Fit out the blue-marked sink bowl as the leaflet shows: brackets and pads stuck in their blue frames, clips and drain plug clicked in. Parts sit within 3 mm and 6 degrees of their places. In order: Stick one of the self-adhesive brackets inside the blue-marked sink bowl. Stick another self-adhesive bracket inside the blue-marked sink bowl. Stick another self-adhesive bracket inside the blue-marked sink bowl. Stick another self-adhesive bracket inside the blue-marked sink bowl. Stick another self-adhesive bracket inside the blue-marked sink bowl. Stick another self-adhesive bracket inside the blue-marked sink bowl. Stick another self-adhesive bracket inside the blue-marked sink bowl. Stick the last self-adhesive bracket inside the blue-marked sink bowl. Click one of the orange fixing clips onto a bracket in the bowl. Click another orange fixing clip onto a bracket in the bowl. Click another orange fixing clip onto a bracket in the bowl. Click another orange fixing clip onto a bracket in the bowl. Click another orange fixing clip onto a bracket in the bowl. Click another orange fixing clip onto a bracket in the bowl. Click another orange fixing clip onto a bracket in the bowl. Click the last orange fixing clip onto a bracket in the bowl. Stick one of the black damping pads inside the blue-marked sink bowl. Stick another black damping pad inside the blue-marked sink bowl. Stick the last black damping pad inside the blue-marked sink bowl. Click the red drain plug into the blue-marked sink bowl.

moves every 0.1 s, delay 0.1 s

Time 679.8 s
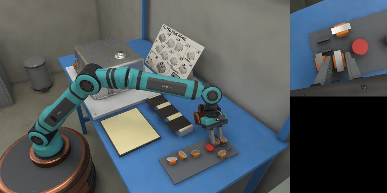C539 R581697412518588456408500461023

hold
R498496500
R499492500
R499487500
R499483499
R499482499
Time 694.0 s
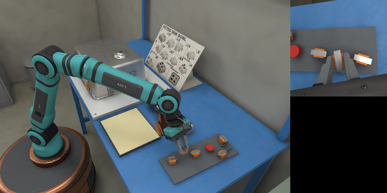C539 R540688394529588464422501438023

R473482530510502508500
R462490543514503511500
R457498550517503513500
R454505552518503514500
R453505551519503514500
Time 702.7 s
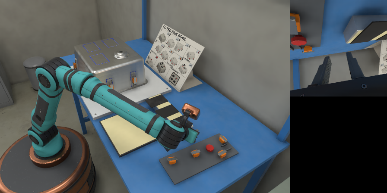C539 R559681412558557558430499571035

R552498456500521498500
R548503460499520499500
R542510466500517499500
R533518478500513499500
R524523488500508499500
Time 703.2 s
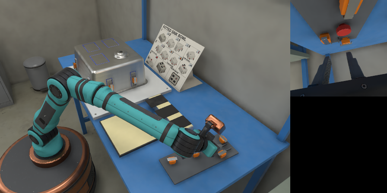C539 R578684397571556542449499586035

R514520496
R507514500499502499500
hold
R499501501
hold
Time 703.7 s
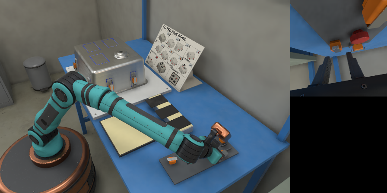C539 R582691396573556539453500588035

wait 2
R501503501
R503508501
R504511501
R503511501
R501507501
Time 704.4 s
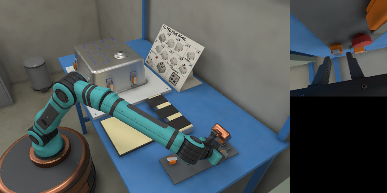C539 R583694396573556539453500588035

R500505501
hold
hold
hold
R499498500500500500465
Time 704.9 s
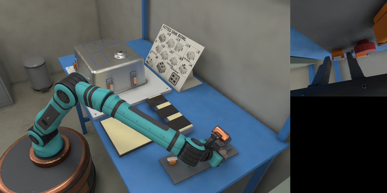C539 R584696396573556539453500588035

hold
hold
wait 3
R498495501
R498490501
R498484500
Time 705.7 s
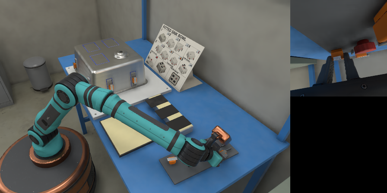C539 R583695397573556539453500588023

R499481499
R499482499
R499485500
R498490501
hold
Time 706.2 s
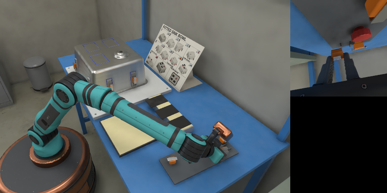C539 R583689396573556539453500588023

hold
hold
R497491502
R495484507500500501500
R490479520499500503500
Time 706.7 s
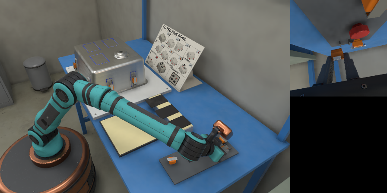C539 R583687397573556539453500588023

R485480535497500505500
R480484550496500507500
R476488558495500509500
R474493562495499510500
R473496561494499510500
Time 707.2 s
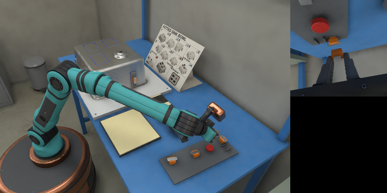C539 R574681421565567535452500588023

R472498560495499510500
R472498561495500510500
R471497561495499510500
R470496561494499511500
R469494560494499511500
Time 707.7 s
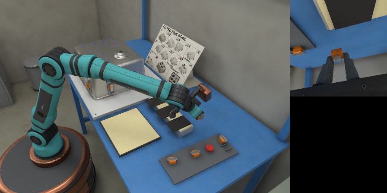C539 R562681445555578530452500588023

R469494560494500511500
R470494561494500511500
R470494561494500511500
R470496560495499511500
R469496559495499511500
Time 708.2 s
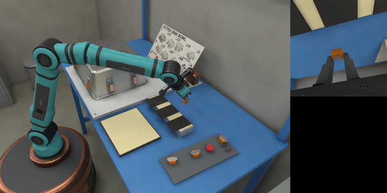C539 R548679475539590521451501587023

R469496560495500510500
R468496561495500510500
R468496561495500510500
R468497561495499510500
R468498560495500510500
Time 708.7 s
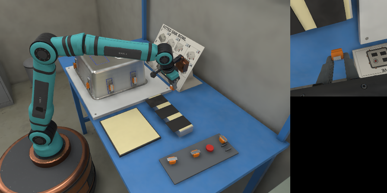C539 R536678500526595514451501587023

R467499559495500509500
R466500558496500509500
R466501558496499509500
R466501558496500509500
R465501558496500509500
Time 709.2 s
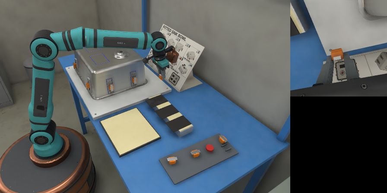C539 R519679528511599506451501587023

R464499558496500508500
R464499558496500509500
R463499558496500509500
R463501559495500510500
R462500559495499510500
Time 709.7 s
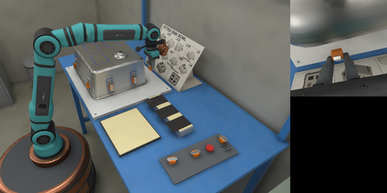C539 R503680555498600498451501587023

R462498559495499511500
R464496559495500511500
R465495559494500512500
R465493559493500513500
R465492559493500514500
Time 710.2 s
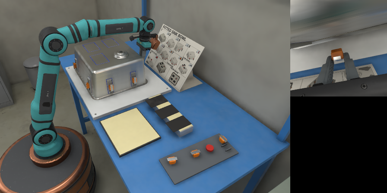C539 R489678578483598489450501587023

R465492559493500515500
R465494558493500515500
R465499554493500515500
R467504547493500514500
R471511535494500511500
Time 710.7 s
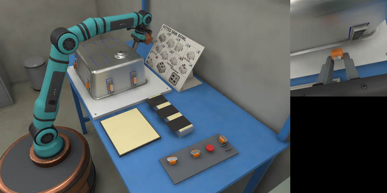C539 R474677603463590478450501587023

R477516522496500508500
R484516510498500505500
R490512503
R496506500
R498502499
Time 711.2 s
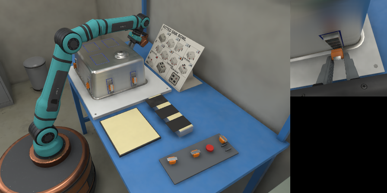C539 R467683609456586474450500586023

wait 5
R500499499
hold
hold
hold
R497498497
R494497496
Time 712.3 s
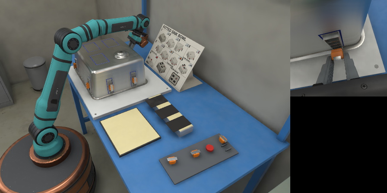C539 R467684609456586474450500586023

R494496496
hold
R499499499
hold
hold
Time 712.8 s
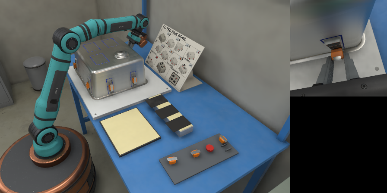C539 R466683608456586474450500586023

R499499499501500500506
R498499499
R496500498
R495500497
R495499496
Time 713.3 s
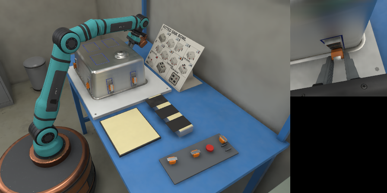C539 R465683607456586475450500586023

R495498496
R494499496
R494499496499499500506
hold
hold
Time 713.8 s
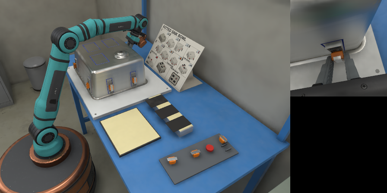C539 R464683607457586474449500586024

hold
hold
R498499498
hold
hold
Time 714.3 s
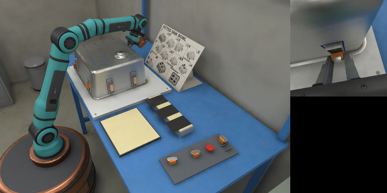C539 R463683607457586474449500586024

R498499498500500500514
R498499498500500500513
R499499499
R500499500
R501499501
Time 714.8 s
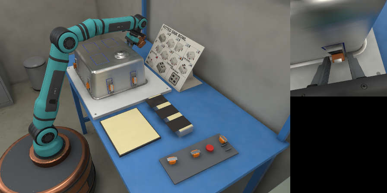C539 R463683606456586474449500586037

R502498501
R504496502
R507494503
R508493504
R507493503
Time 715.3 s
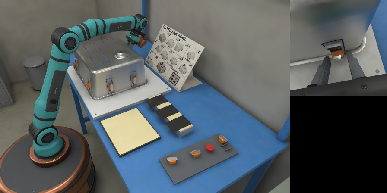C539 R465682608456586474449500586037

R505494502
hold
hold
R499498500
hold
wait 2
